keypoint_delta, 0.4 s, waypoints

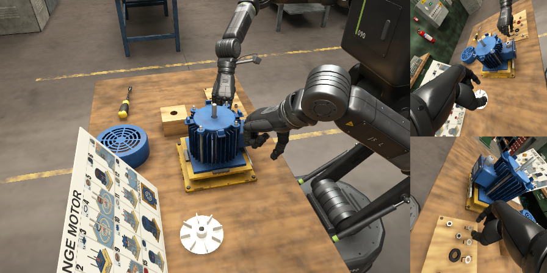R 72 639 908, 0 100 0, -15 0 -99, 13, tips 15 27 124, 15 66 125, 6 44 74, -9 40 66, -21 39 59. L 125 459 509, 0 100 0, 72 0 -69, 22, tips 15 -21 124, 15 -72 125, 6 -44 74, -10 -40 66, -21 -39 59. Base. Camera 702, -1 64 77, 100 1 0

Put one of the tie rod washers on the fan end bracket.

R501542497495500496506501504t500501499i500500500m499500500r500500500l500500500 L500500500497500504503500497t500500500i500499500m500500500r500500500l500500500 B500500500
